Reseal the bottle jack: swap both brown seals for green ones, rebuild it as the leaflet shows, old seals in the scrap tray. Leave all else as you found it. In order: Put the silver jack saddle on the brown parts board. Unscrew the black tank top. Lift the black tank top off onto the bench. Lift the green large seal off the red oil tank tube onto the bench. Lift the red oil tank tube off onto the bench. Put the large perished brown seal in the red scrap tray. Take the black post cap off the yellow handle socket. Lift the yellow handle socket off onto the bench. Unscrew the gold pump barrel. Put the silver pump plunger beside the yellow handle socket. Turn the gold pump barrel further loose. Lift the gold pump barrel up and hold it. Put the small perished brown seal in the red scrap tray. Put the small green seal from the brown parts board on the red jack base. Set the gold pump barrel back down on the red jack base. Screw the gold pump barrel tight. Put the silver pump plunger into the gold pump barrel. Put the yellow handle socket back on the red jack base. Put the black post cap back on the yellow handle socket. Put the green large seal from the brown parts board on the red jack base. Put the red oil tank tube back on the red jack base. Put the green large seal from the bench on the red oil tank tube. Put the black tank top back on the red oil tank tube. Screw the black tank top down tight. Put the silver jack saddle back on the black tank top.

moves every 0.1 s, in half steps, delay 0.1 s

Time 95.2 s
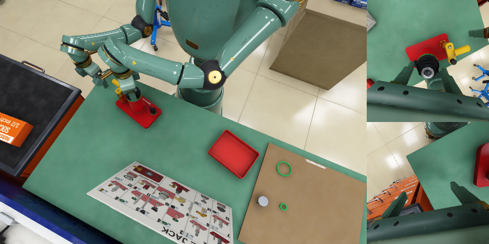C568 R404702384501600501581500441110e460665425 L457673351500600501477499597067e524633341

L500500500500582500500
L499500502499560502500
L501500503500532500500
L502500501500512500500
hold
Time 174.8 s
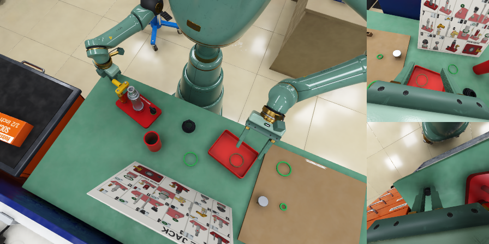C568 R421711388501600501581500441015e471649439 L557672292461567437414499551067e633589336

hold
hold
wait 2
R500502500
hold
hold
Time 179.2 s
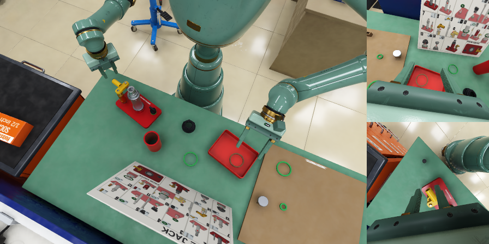C568 R429677374499600502584500554034e445642441 L558672292461567437414499551067e633589336

R520490474499466497500
R519488471498466499500e508494475
R518492473500468500500
R511508483500480500500
R504522495
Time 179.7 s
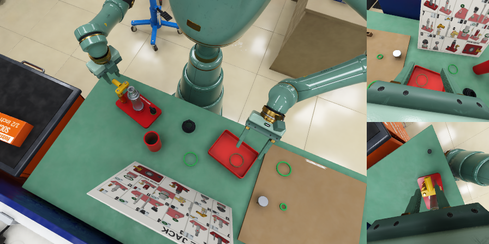C568 R433675366499600502564499577034e444639435 L558672292461567437414499551067e633589336

R499518502e522514500
R499508502
hold
hold
hold
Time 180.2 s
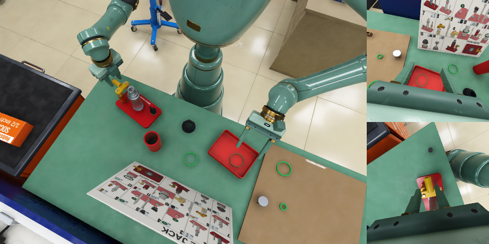C568 R433678366499600501564499577034e448641434 L558672292461567437414499551067e633589336

hold
R499498502500498500500
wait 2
R500504500
R501510503
R502518505
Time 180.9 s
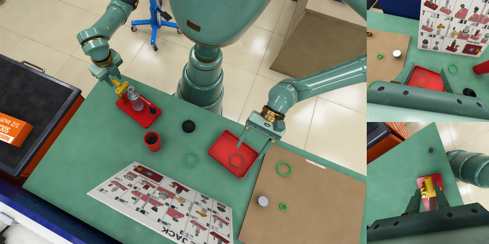C568 R433678366499600501563499578034e448641434 L557672292461567437414499551067e633589336

R502522505
R500524504e528512501
R501522503
R503520503
R501514503
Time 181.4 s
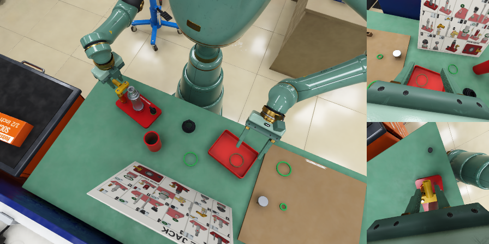C568 R433684367500600501563499578034e453643435 L557672292461567437414499551067e633589336

hold
R500502500
hold
hold
hold
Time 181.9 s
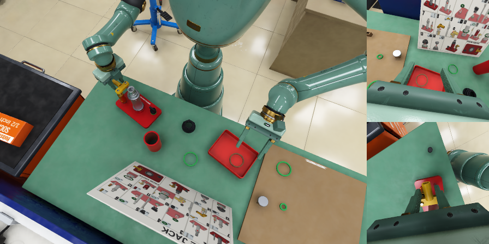C568 R433686367499600501563499578034e454644435 L557672292461567437414499551067e633589336

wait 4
R499500502500500500493
hold
hold
R500498500500500500493
hold
R500498500500500500493
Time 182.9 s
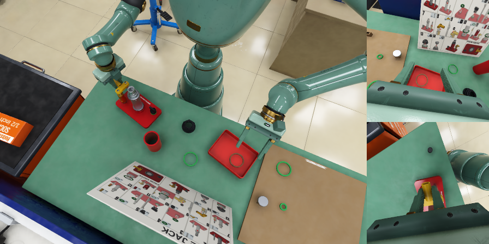C568 R433686367499600501563499578020e454644435 L557672292461567437414499551067e633589336

hold
R500500500500500500493
R500500500500500500504
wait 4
R502498501
R502496501
R502494501
R500492500
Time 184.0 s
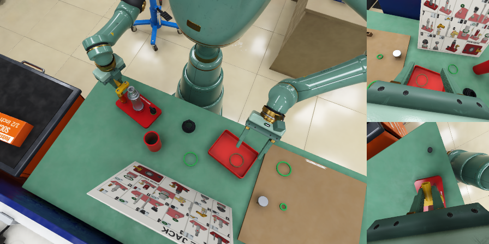C568 R434685367499600501563499578019e454644435 L557672292461567437414499551067e633589336

hold
R500494500
hold
hold
hold
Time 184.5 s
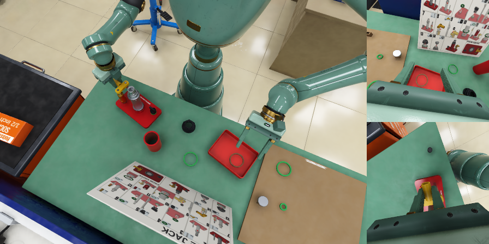C568 R434684367499600501563499578019e454644435 L557672292461567437414499551067e633589336

R500494500
R500490500
R501486503
R501484503
R502482501
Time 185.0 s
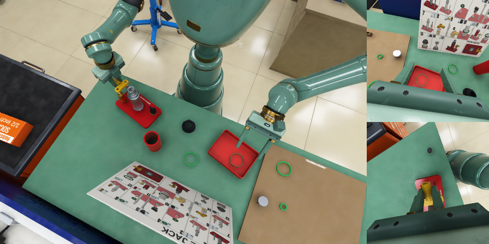C568 R434682368499600501563499578019e453643435 L557672292461567437414499551067e633589336

R502482501
R500486500
R498490499
R500494500
hold
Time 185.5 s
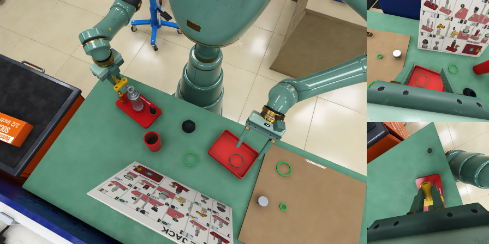C568 R434679367499600501563499578019e450642435 L557672292461567437414499551067e633589336

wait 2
R490500504
R475500507
R462504512
R453506515
R448508515
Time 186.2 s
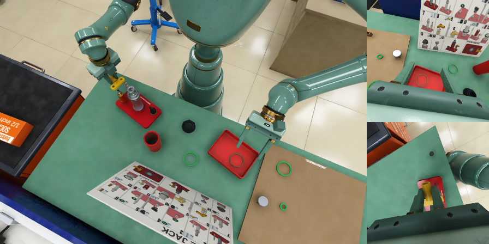C568 R429679369500600501563499578019e449642435 L557672292461567437414499551067e633589336

R449506513
R455520509e509502495
R464534504
R469544502e527504481
R468542499
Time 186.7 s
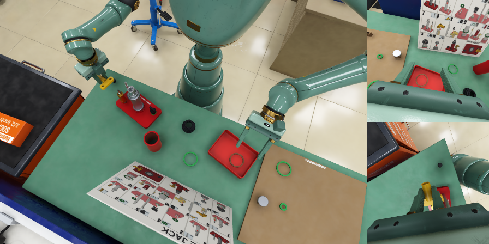C568 R417684372500600502563499578019e449642435 L557672292461567437414499551067e633589336

R468542499
R466542499e516494472
R466544499
R470544498
R481550499
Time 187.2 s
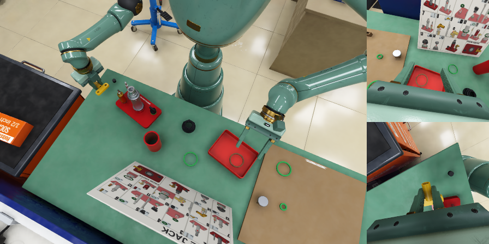C568 R408696371500600502563499578019e452640428 L557672292461567437414499551067e633589336

R494552500e514494478
R500546500
R503532499
R501516498
hold
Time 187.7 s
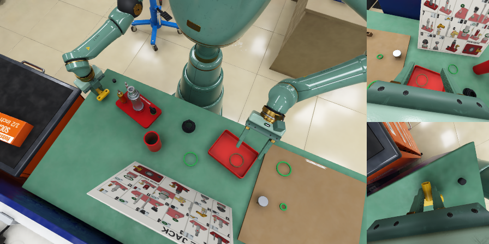C568 R406708371500600502563499578019e453638423 L558672292461567437414499551067e633589336

hold
hold
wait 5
R499502502
R499504502
R500504500
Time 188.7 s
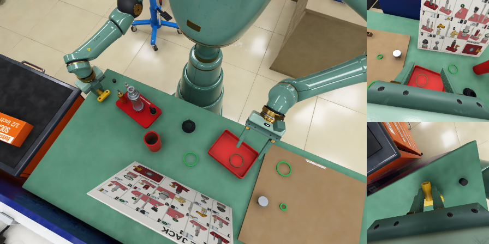C568 R406709371499600501563499578019e453638422 L557672292461567437414499551067e633589336

R500506500
R500508500
R500508500
R500506500
hold
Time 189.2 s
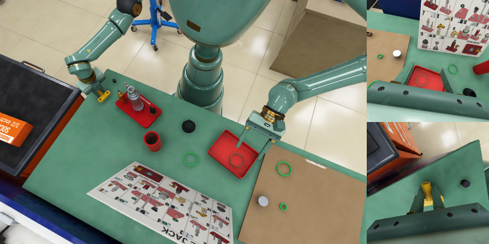C568 R406711371499600502563499578019e453637422 L557672292461567437414499551067e633589336

R502506501498500499500
hold
hold
hold
R499504502500500500515
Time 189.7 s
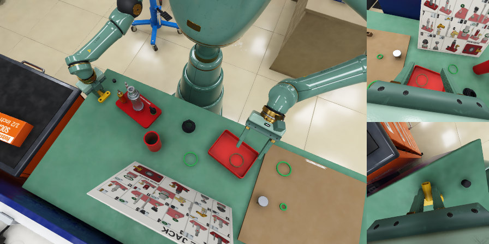C568 R406711371499600501563500578019e453637422 L558672292461567437414499551067e633589336

hold
hold
hold
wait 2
R500490500
R500478500
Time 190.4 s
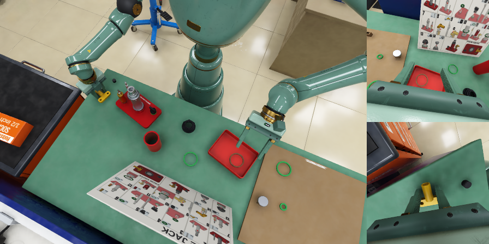C568 R406712371499600501563500578034e453637422 L558672292461567437414499551067e633589336

R500466500
R501460503
R499462502
R498470499
R498484499
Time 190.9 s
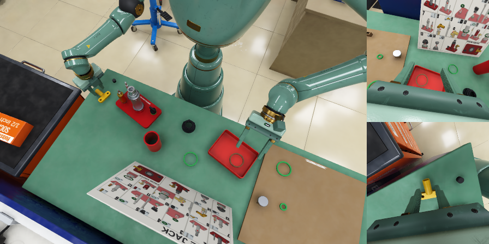C568 R406703371499600501563500578034e454639424 L558672292461567437414499551067e633589336

hold
hold
hold
hold
Re487498510
Re480498516
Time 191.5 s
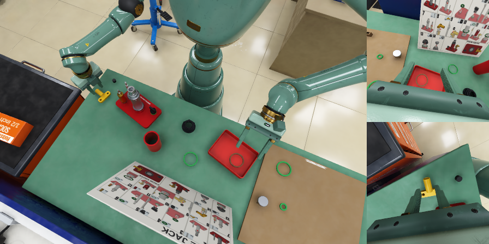C568 R405701371499600501563500578034e454639424 L557672292461567437414499551067e633589336

R504494502500508500500
R509488499500516500500
R513480495500526500500e519504491
R516474492501534498500
R516470492500538500500
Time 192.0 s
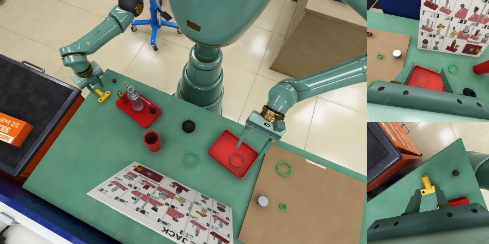C568 R407698370499600501573500568034e454639425 L557672292461567437414499551067e633589336

R516470494500538500500
R517472496500538500500
R517472496500538500500
R517472496500538500500
R519470497501538498500
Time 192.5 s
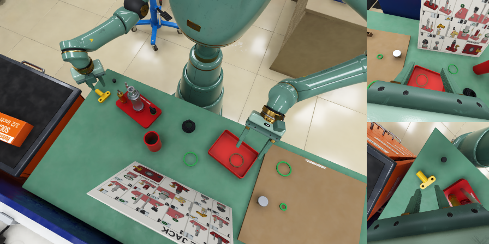C568 R412691369499600501592500539034e459640424 L557672292461567437414499551067e633589336

R517470496501538498500
R517472496500536500500
R517472496500536500500e504502502
R519474495500538500500
R520480493501538498500
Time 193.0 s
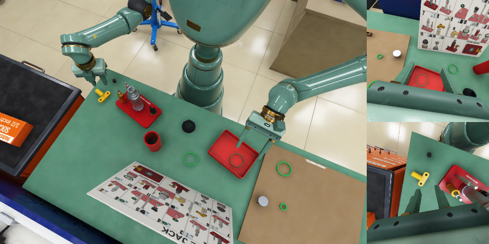C568 R417683368500600501600500505034e462640422 L558672292461567437414499551067e633589336

R526490489502536496500e514498488
R528494486502536496500
R528496486500538496500
R529496488499538497500
R529496488501536498500e517500496
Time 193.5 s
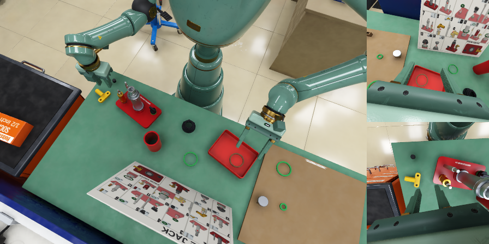C568 R424681364503600500596497471034e466640419 L557672292461567437414499551067e633589336

R529496488502536496500e504500502
R529496488500538496500e501502503
R529496488500538496500e505502504
R529496488500536496500e504502502
R529496488500536496500e504502502
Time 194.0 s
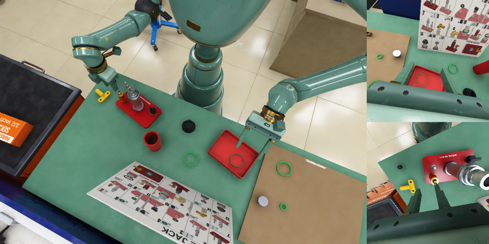C568 R432680361506600500581495441034e469640419 L557672292461567437414499551067e633589336

R529498488499536497500e505504504
R518510492499524497500e501504507
R508524497e496504509
R500528500e492504508
R500520500
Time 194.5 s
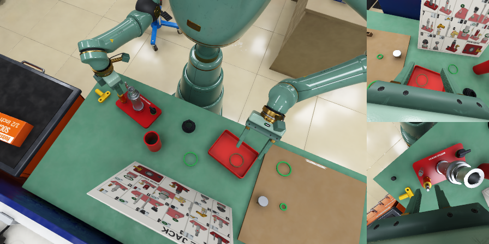C568 R437683359508600498567493426034e470641420 L558672292461567437414499551067e633589336

R500510500
Re497502503
hold
hold
hold
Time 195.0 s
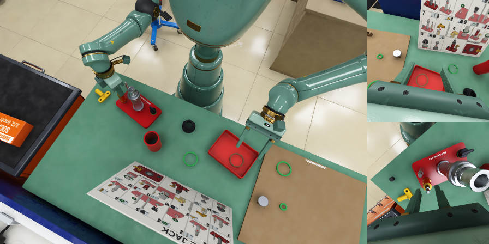C568 R437685358508600498567493426034e469641421 L558672292461567437414499551067e633589336

hold
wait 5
R500506500
R500512500
R502520501
R502524501
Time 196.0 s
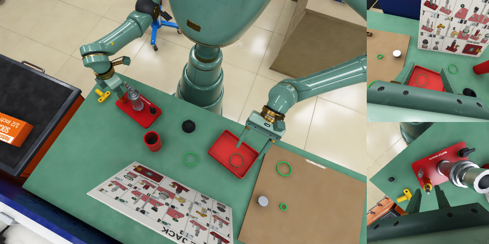C568 R437687358508600498567493426034e469641421 L557672292461567437414499551067e633589336

R502528501e503502503
R502526501
R501522503
R502514501
hold
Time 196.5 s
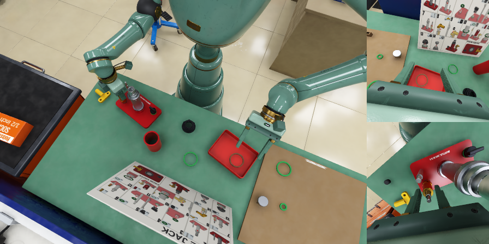C568 R437693359508600498567493426034e471642421 L557672292461567437414499551067e633589336

R500502500
hold
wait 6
R499498502500500500466
hold
R500500500
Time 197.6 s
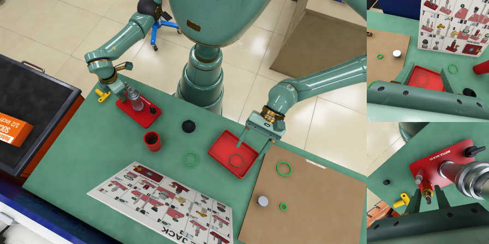C568 R437694359508600498567493426034e471642421 L557672292461567437414499551067e633589336

R500500500
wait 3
R500498500
R500496500
R500494500
R500492500498500499500
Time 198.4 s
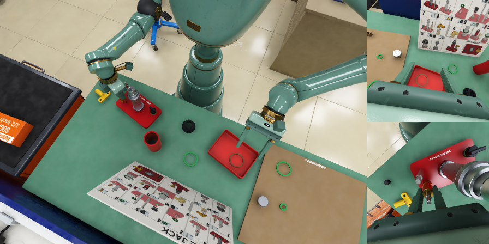C568 R437694359507600498567494426024e471642421 L557672292461567437414499551067e633589336

hold
hold
R500492500498494499500e490500504
R500492500496488498500
R500492500496478498500
R500492500496472498500
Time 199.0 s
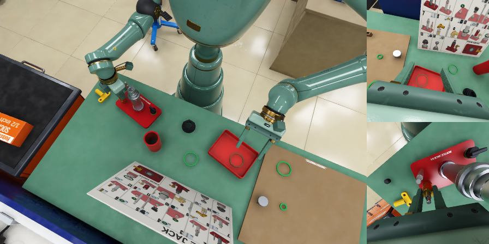C568 R437694359507600499569495428024e470642421 L557672292461567437414499551067e633589336

R500494500494470498500
R500494500494472498500
R500494500494472498500
R500494500496470498500
R500496500496470498500e484502508
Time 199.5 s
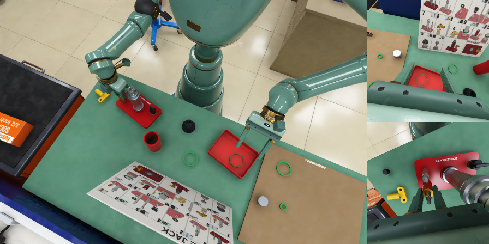C568 R437694359506600499585494448024e468642423 L557672292461567437414499551067e633589336

R500496500496472498500
R500496500496478498500
R498496499499484497500
R498496499499492497500
hold
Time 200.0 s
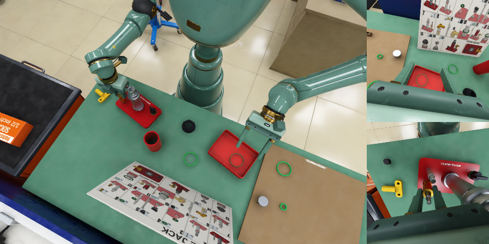C568 R437694359506600499594494468024e466642424 L557672292461567437414499551067e633589336

hold
R500496500499488497500
R500496500496476498500
R500496500496464498500
R500496500496452498500
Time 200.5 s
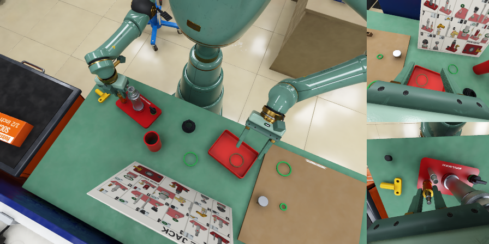C568 R437694359506600499597494477024e465642424 L557672292461567437414499551067e633589336

R500496500496446498500
R500496500496446498500e498498499
R500496500496446500500
R500496500497446501500e499498497
R500496500498446499500e500498496
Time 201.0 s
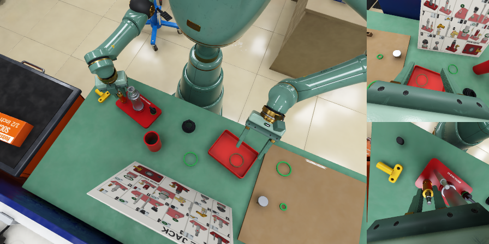C568 R436694359506600498597495523024e463642425 L557672292461567437414499551067e633589336

R501496498498446499500
R501496498496446498500e500498496
R501496498496446500500
R501496498497446501500e496498498
R500496500497446501500e499498497
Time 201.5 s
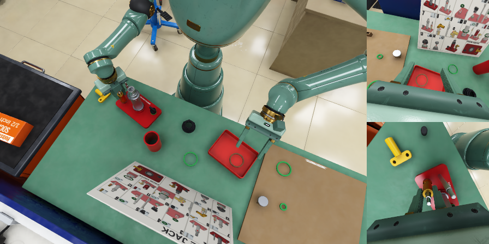C568 R435694359506600498575497566024e463642425 L557672292461567437414499551067e633589336

R500496500497446501500
R502496501497446501500e503500497
R502496501496446500500
R503496499496448500500e500500500
R502496501495448502500
